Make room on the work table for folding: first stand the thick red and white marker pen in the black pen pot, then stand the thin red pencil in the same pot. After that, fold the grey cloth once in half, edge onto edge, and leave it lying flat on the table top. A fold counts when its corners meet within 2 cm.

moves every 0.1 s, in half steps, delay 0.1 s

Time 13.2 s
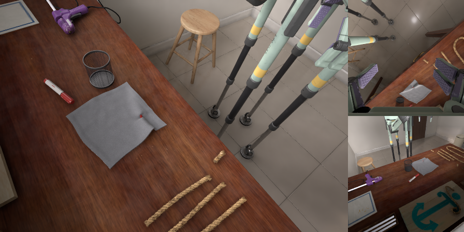C557 R582561336500600500484500401120e515534387

hold
R492504501
R480508501500502500496
R463516502500504500500
R451522502500504500496
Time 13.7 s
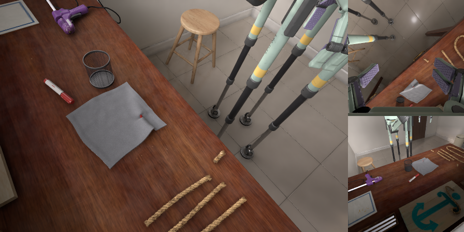C557 R578563337500600500483500401116e512535389

R437528502500506500500
R424532504500508500496
R418534503500508500500
R418536503500508500496e465516555
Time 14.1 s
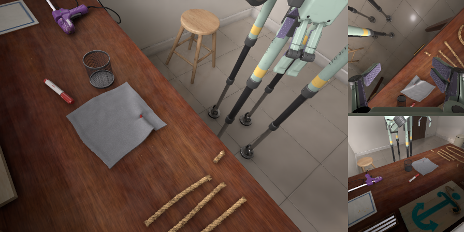C557 R563570337500600500478500402110e503542397

R420536504500508502500e470504560
R418534505500508502496
R418534503500506500500
R418536503502506500496e480508552
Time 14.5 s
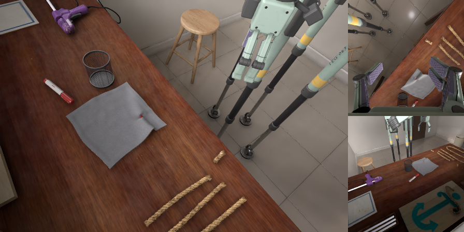C557 R545577338500600500472500404103e497546409

R418534503500508502500e487494557
R418534505500508502497
R418536505500508500500
R418536503500508500496
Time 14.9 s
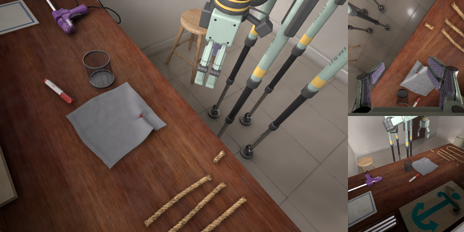C557 R526586339500600500467501406097e493548420

R420532504500508502500
R418534503500508502497e491514531
R422532504500506500500e493504529
R432528506500506500500
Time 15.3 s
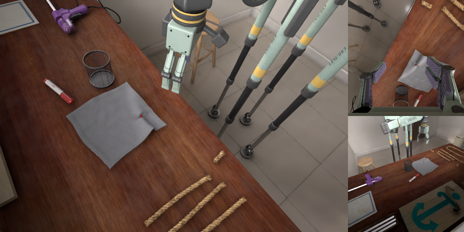C557 R509593340501600501462501408091e491552426

R447522504500506502500
R461518502500504502500
R475510502
R492502501500500502503
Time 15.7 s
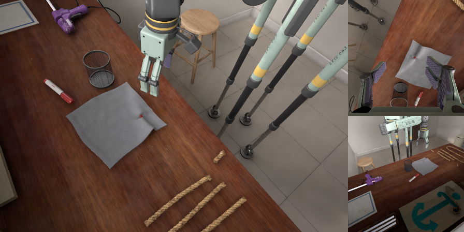C557 R500597340500600501459501409091e490554428

R500500500500500502503
R502500500500500500503
R500500500500500500496
hold
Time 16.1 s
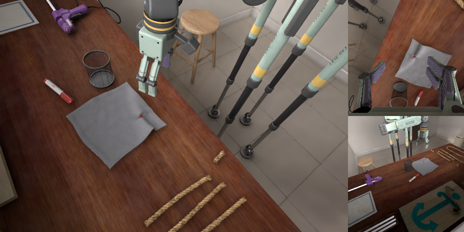C557 R500597341500600500459500409094e490554428

hold
R500500500500500500506
hold
hold
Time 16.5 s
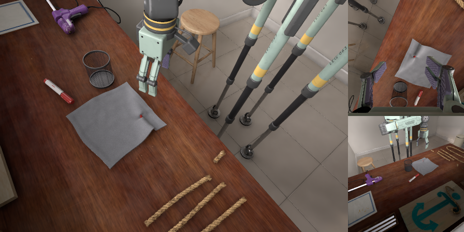C557 R500597340500600500459500409090e490554428

R486500500500502500497
R470500499500504500492
R451502501500506500500
R435502500500508500491
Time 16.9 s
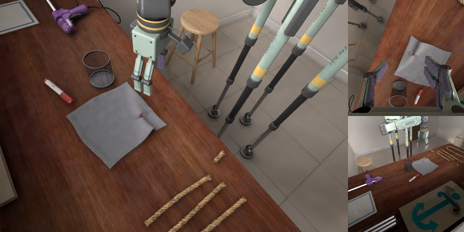C557 R494597340500600500457500410082e490554429

R423504502500510500500
R417506503500510500490
R415508503500512500500
R416510505500512502489
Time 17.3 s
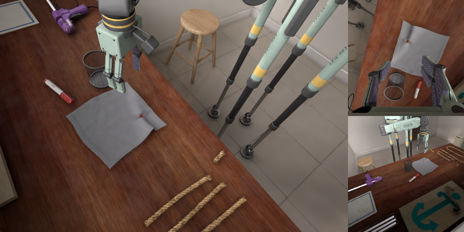C557 R476598341501600501449501414069e490555428

R418514505500512502500
R420516508498510502489
R424518508500510502500
R424518508500510502494
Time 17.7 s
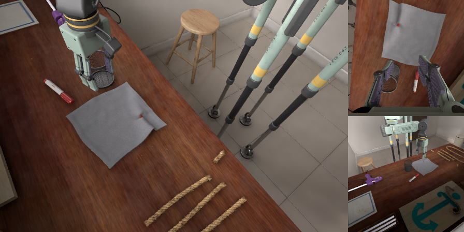C557 R458601343501600500442501418055e490557426

R426524509500506502500
R427534511
R431542514
R435550514500500502496
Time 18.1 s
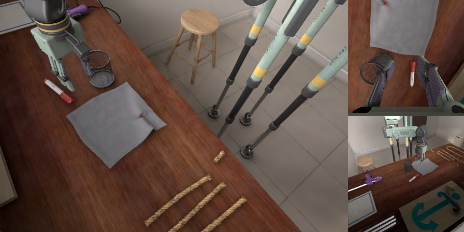C557 R443608345501600500440501420052e489561421

R441552515
R451550513
R464538511
R476526508
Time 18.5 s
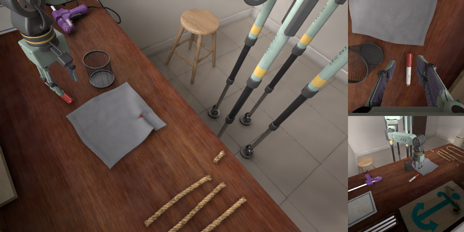C557 R432618348501600500440501420048e489566417

R487514504
hold
hold
hold
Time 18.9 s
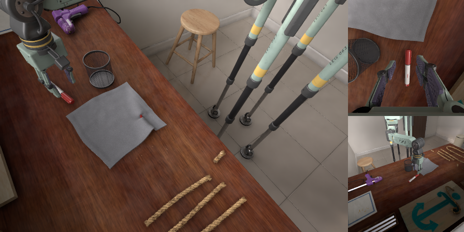C557 R430620349500600500440500420048e489567417

R500500500500500500503
R498504498
R498508498500502500496
R496512497
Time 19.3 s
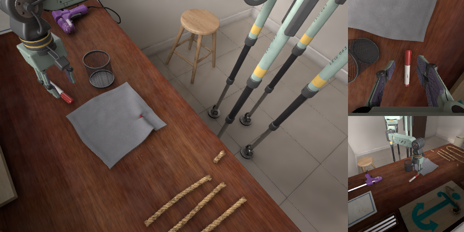C557 R430621349500600500440500420051e489568416

R496512497
R497512495
R496510497
R498510500
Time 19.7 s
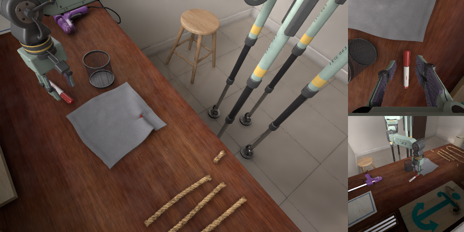C557 R429624348500600500439500420046e490569415

R498510500
R498510500500500500503
R498512498
R498512498500500500496
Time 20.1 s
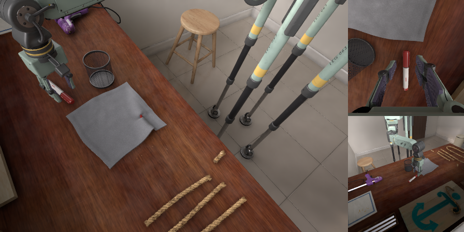C557 R429626348500600500439500420046e490570414

R500510500
R500510500
R500512500
R500512500
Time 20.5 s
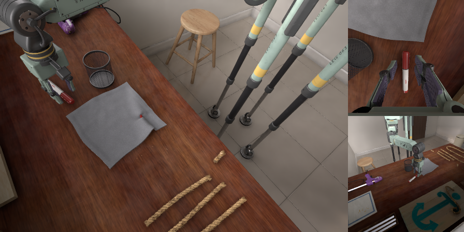C557 R429628348500600500439500420042e490571414

R500512500
R500510500
R500510500
R500512500500500500503
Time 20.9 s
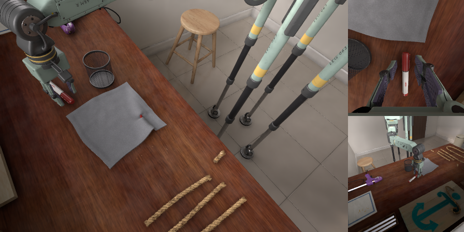C557 R429631348500600500439500420042e489572414

R502512500
R502512500500500500496
R500512500
R500510500
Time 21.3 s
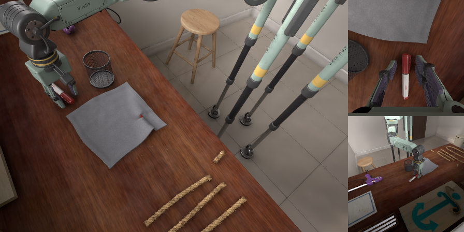C557 R429633348500600500439500420040e489574415

hold
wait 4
R500500500500500500469
hold
hold
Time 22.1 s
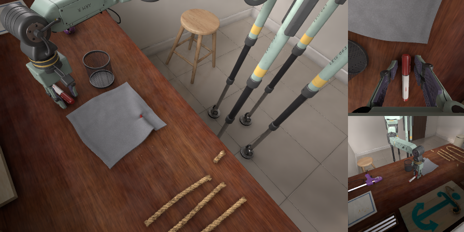C557 R429634348500600500439500420038e489574415

hold
hold
hold
hold
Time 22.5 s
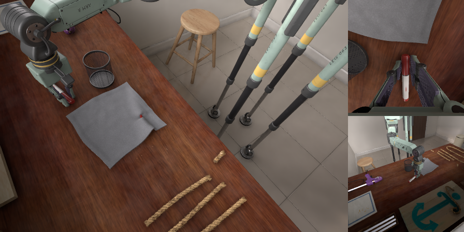C557 R429634348500600500439500420019e489574415

hold
hold
hold
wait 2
R498486500
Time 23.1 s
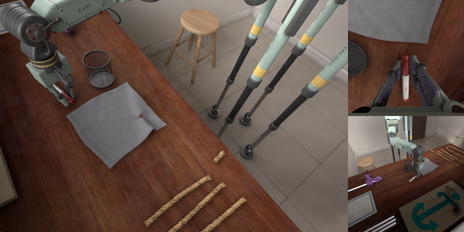C557 R429634348500600500439500420019e489574415

R498472500
R500454500498502500500
R502444500494504499500
R502436502486508496500
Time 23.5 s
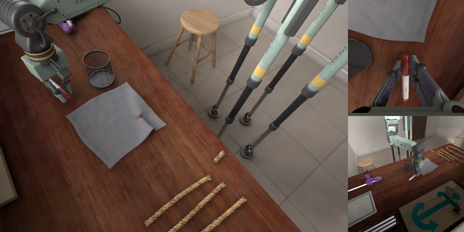C557 R429625348500600498438499421019e489570416

R504436503479512491500
R506436503475514490500
R507438505475514490500
R507442507475514490500
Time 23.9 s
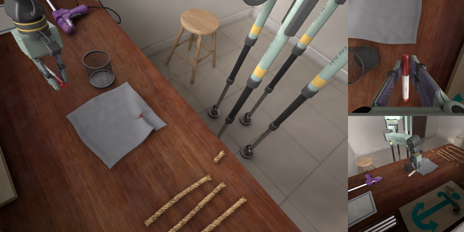C557 R430611348505598481431490429019e488566425

R507446507473514490500
R509450509473516490500
R511454510475516490500
R509462509475514492500
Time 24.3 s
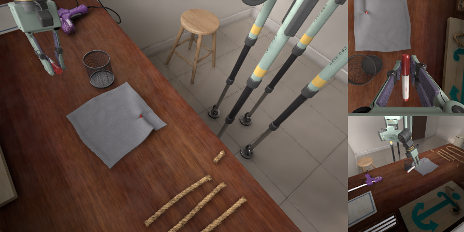C557 R432600350509592462422483440019e487566437

R509468509475514492500
R509470509475514490500
R511470510475514490500
R510472512473514490500e506538552
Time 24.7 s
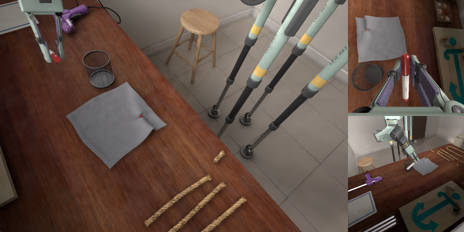C557 R434593352509583445415478453019e488570449

R510474514473514492500
R512476514475514492500
R514474514475514490500
R514478516475514490500
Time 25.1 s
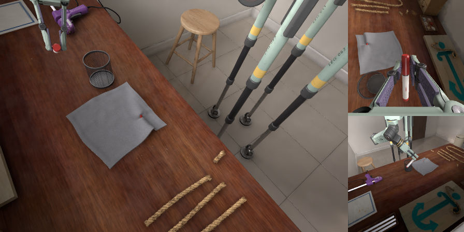C557 R437587355507570429409476467019e490578460

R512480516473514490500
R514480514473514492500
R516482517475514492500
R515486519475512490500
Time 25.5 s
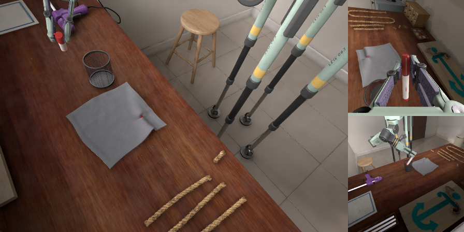C557 R440583359502555416404477483019e494587471

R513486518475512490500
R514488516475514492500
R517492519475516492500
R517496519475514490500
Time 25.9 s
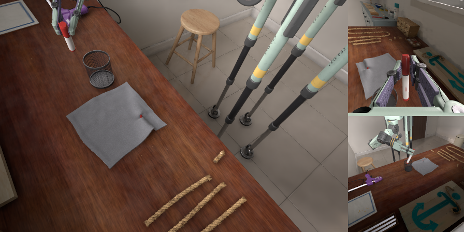C557 R443580363495538408402481497016e500599479

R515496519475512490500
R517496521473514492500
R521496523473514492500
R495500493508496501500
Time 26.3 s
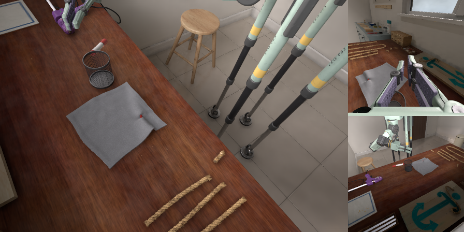C557 R447579368487520403401489511007e509612485

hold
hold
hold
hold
